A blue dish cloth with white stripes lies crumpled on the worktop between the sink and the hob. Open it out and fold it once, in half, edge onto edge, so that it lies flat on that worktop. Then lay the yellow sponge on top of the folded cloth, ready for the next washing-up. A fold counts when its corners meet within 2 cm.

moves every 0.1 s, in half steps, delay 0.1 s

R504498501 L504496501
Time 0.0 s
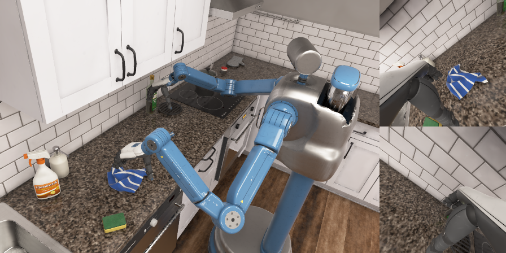C534 R475730651500600500413500550137t521485675i530648677m506649678r482650673l460647646e592712691 L463735500501600500587500450136t521515675i530352677m506351678r482350673l460353646e567738444

Li499500500m500502500
Li497500500m500527498r500515502l500503502
Li494500500m501563479r501559491l502531509
Li493500499m502578446r502584458l509576494
Lm503556439r503572424l511587455
Lm502524456r501534433l506555432
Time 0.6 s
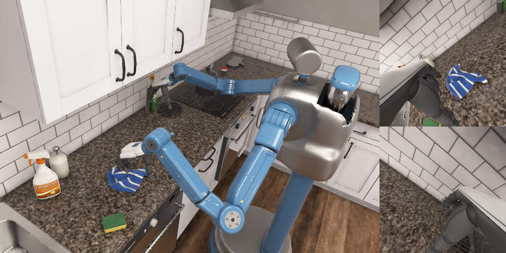C534 R475730651500600500413500550137t521485675i530648677m506649678r482650673l460647646e592712691 L463735500501600500587500450104t521516675i523354677m507427641r484426648l466410650e567738444

Lm501505483r501507469l502516451
Lm500502491r501500496l501499481
Lm500500493r501500497l501498495
Ri499500500m500498500 Lr501499495l500499495
Ri497500500m500473498r500485502l500497502 Ll500499496
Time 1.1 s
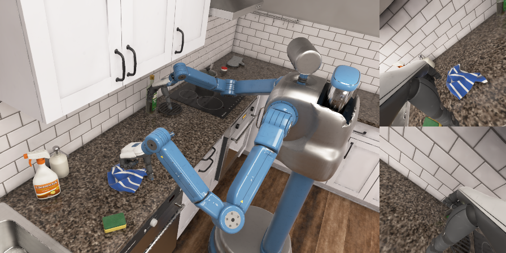C534 R475730651500600500413500550137t521485675i530648677m506649678r482650673l460647646e592712691 L463735500501600500587500450097t521516675i522357678m509438606r486444597l470445588e567738444

Ri494500500m501437479r501441491l502469509
Ri493500499m502422446r502416458l509424494
Rm503444439r503428424l511413455
Rm502476456r501467433l506445432
Rm501495483r501494464l502484451
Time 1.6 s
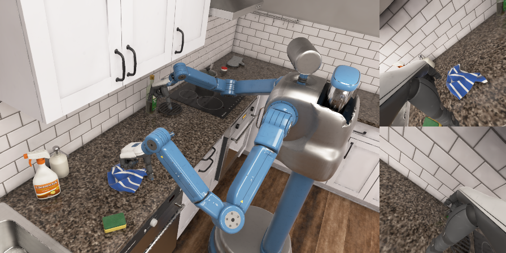C534 R475730651500600500413500550099t521484675i522644678m508564621r485557615l469558623e592712691 L463735500501600500587500450097t521516675i522357678m509438605r486443594l470444585e567738444

Rm500498491l501501481
Ri499501500m500500493r501500498l501501494 Li499499500
R506498499t500503501i499498500l501501495 L502498502500502500500t500497501i499502500
R511498496498500502500t500507501i500494500l500501496 L502500502500504500500t500493501i500506500
R520498490495500505500t500510501i500491500 L503502504500510500500t500490501i500509500
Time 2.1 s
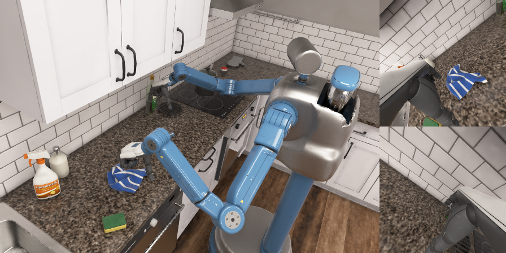C534 R475730650500600500413500550095t522486676i521642678m509562606r486557594l470555586e592712691 L463735500501600500586499449095t522514676i521358678m509438605r486443594l470444585e567738444

R528500486493502505500t500511501i500491500 L501504506500514502500t500489501i500509500
R537502481491502506500t500510500i500490500e519518513 L502506508500518502500t500490500i500510500
R543504478487502507500t500510500i500490500e523510526 L500510510500522500500t500490500i500510500
R546504475487502507500t500511500i500489500e528512529 L500512510502526500500t500489500i500511500
R548504474487502507500t500511500i500490500e527514525 L500512510502526502500t500489500i500510500
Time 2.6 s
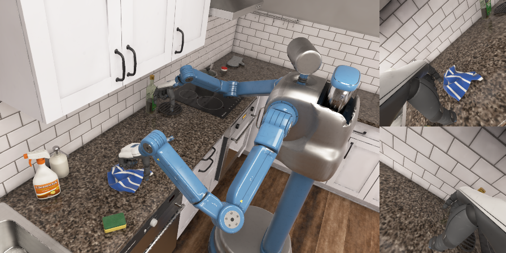C534 R483731645494599492414499551070t522503677i521626678m509562605r486557594l469555585e597716695 L462738502501600500577500436070t522497677i521374678m509438605r486443594l470444585e567737444

R548504472487502507500t500511500i500489500e528518521 L500510508502526502500t500489500i500511500
R548506472485500507500t500510500i500489500e529526515 L500510510500526500500t500490500i500511500
R548506472485500507500t500510500i500489500e530534508 L500510510500526500500t500490500i500511500
R548506474487502507500t500510500i500489500 L500512510500524502500t500490500i500511500
R548506474487502507500t500510500i500489500 L500512510502524502500t500490500i500506500
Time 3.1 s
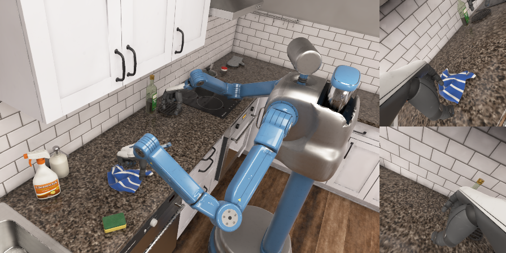C534 R494733638486597481415498553045t522519677i521609678m509562605r486557594l469555585e606723701 L462742505500600501559500420045t522481677i521391678m509438605r486443594l470444585e564736444

R548506472487502507500t500510500i500489500 L500512510502526500500t500490500i500505500
R546506473487502509500t500510500i500495500 L500510508502526500500t500496500i500501500
R546506473485502509500t500511500i500494500 L500512508500526500500t500492499i501512498m500500498r500500498l500500498
R543506471483500509500t500500499i500497500r500500499 L500512510500524500500t499500500i500502500m500500501r499500500l500500499
R541504472483502509500t500509498i501486497m500500498r500501497l501500498e536536499 L500514510500524502500t499497500i499502500m500500501
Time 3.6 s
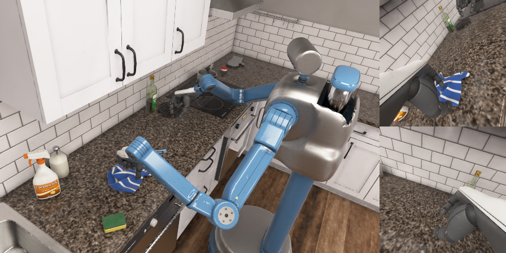C534 R504734631478593472416497555026t522533677i522598678m509562605r486557594l469555585e615733702 L461745507500600502541501409031t522471677i522398678m509438605r486443594l470444585e561734445

R537504470482502512500t499501500i499498500m500500501r500501500l501500500 L500516508502524502500t500490499i500507499m500499500r500500499l501500499
R535502469480502514500t500503500m500500501r500500501 L500516508502524500500t502478495i502521495m500500496r500500496l501500496
R532502467478502514500t500501501i499505501 L500516508500524500500t500499500i500501500m500500501r500499500l500500501
R532502467476504515500t501510498i501490497m500500498r500500498l500500498 L500516508500524500500t500508502i499491502m500500502r500500502
R531504470476504515500t500500501i500500499m500501500r500500499l500500499 L500516510502524500500t499513503i498486503l500500503
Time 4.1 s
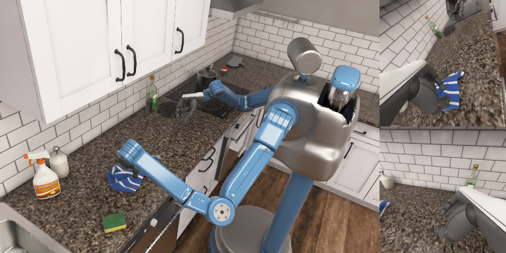C534 R513735622467584457418497557020t521537676i522594678m509562606r486557594l470555585e626744700 L460750509500600502520502402007t522454674i523414675m509439603r486443591l470444582e557732447

R533504469476504515500t500499501i500502501m500500501r500500501 L500516510500522500500r500500501
R532504467478502514500t499496501i499506502m500500501r500500501l500500501e552544482 L502516508500522502500
R532504465479502516500r500500501e553544480 L502518508500524502500
R530504466479504516500e556544473 L500518508502524500500
R530506466476504515500e559546466 L500518510500524500500
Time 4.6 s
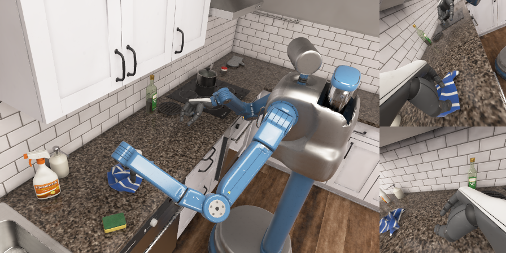C534 R520735612454568442420498560018t521539677i522594678m509562605r486557594l469555584e640756695 L459756512500600503496503400027t521467677i522401678m509438606r486443594l469444585e552731450

R530504468476504515500e560546464 L500516508500524500500
R532504467477504517500e562546464 L502516510500524500500e474490515
R530504468479504516500 L500514508500522500500e475482509
R527504472482502514500m499500500 L501512506500518500500e478478504
R520502478486502511500 L501508504500514500500e485484505
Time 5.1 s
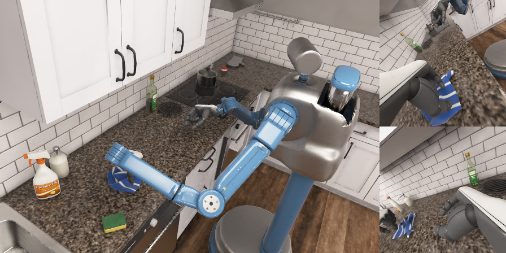C534 R526735604445551434423499563018t521539677i522594678m509562605r486557594l469555585e656767686 L459760514501600503477503403027t521467677i522401678m509438606r486443594l469444585e547728453

R513502485489502506500 L501504504500510502500e487492507
R509502492 L503502504
R506500499496500503500i500501500
L502496502500500500500
Ri501500500m499500500
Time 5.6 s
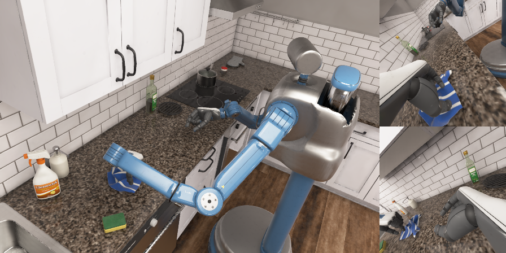C534 R529735600442542431423500564018t521539677i522594678m508562605r486557594l469555585e663771682 L458762514501600503469503405027t521467677i522401678m509438606r486443594l469444585e545726453

hold
R502498500
Rm499500500
R504496499i500501500 L506494501
Rm499500500
Ri500501500m499500500
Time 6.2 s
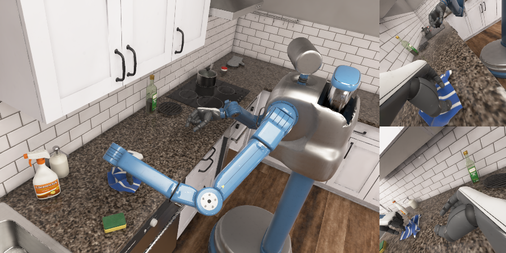C534 R529735600442542430423500564018t521539677i523593678m507562606r486557594l469555585e663772682 L458762514501600503469503405027t521467677i522401678m509438606r486443594l469444585e545726453

Ri500501500
Ri501501500m499500500
Rm499500500
Ri501501500m498500500 L504506501i500499500
L504518501
L504534501498498500500
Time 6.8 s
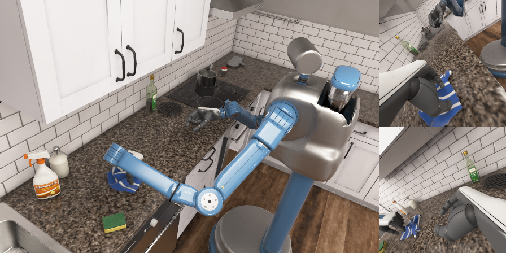C534 R529735600442542430423500564018t521539677i526594678m505562606r486557594l469555585e663772682 L459763514501600503469503405027t521467677i522400678m509438606r486443594l469444585e545726453

L504542501
Rm499500500 L504540501498498500500
Ri500501500m498500500 L504532501
L504520501
Ri501500500 L504514501
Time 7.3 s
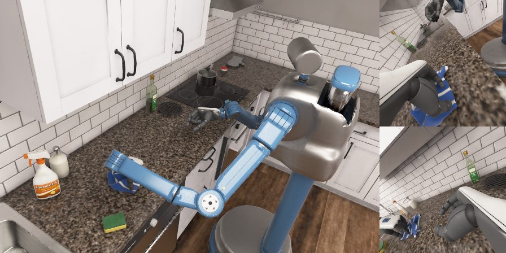C534 R529735600442542430423500564018t521539677i527594678m504562606r486557594l469555585e663772682 L459773515501600502470502405027t521467677i522400678m509438606r486443594l469444585e547729454

Rm498500500
hold
Ri500501500m498500500 Lt500501500
Ri500501500m498500500 L502504500
Ri500501500m498500500 Lt500498500i499502500
Ri500501500m498500500 Lt500495499i500505499
Lt501485497i502515497m500500496r500499497l501500497
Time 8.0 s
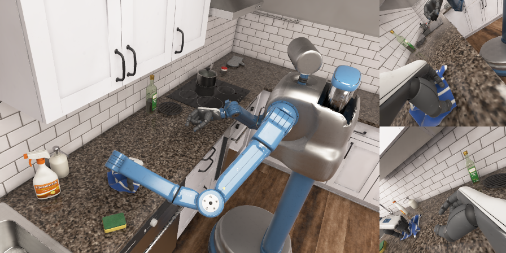C534 R529735600442542430423500564018t521539677i529594678m502562606r486557594l469555585e663772681 L459774514501600501470501405027t522467676i522400678m509438606r486443594l469444585e547730454

L504504501t502474493i503525493m500501495r500500496
Lt503471491i504527491r500500496l501499496
Lt502474491i503524491m500500495r500500496l501499496
Lt498518506i497482506m500499505r500500504l500501503
Lt499512505i498490505m500499504r500500503l500501503
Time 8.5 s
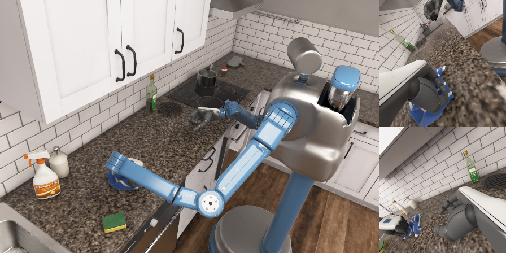C534 R529735600442542430423500564018t521539677i530594678m501562606r486557594l469556585e663772681 L459775514501600502470502405000t523441670i525425671m509439600r486443589l470443580e548730454

Lt498515506i497484506m500500506r500500505l500501504
Rr499500500 Lt499505502i499496501r500500501
Lt500493499i500507498m500500499r500500499l500500499
Lt502479494i504522493m500500495r500500496l501500496
Rm499500500 Lt503468488i505531488r500500496
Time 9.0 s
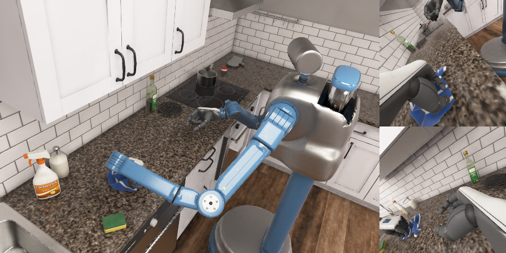C534 R529735600442542430423500564018t521539677i530594678m501562606r485557594l469556585e663772681 L459774515501600502470502405005t522452675i522412677m509438605r486443593l470445584e548730454

Rl501500500 Lt503472488i505526488m500500495r500500496l501499496
Lt499512504i498488504m499500505r500500504l500500504
Lt499511505i498491505
Lt499510504
Lt500503502i499496501
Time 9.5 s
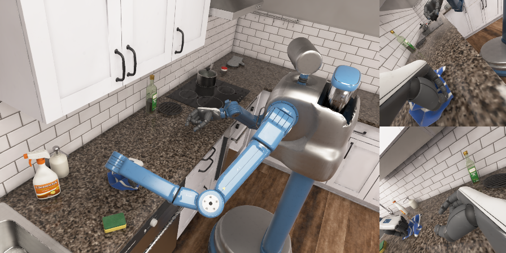C534 R529735600442542430423500564018t521539677i530594678m501561605r485557594l469556585e663772682 L459774515501600502470502405000t522444674i523419676m509439604r486443593l470445584e548730454

Lt501486496i502511496m500500497r499499497l500500498
Lt503474490i504523490m501501495r500500496l501500496
Lt504468486i506530486m501501495r500500496
Lt504471486i506528486m500500495r500500496l501499496
Lt504471486m500500495r500500496l501499496
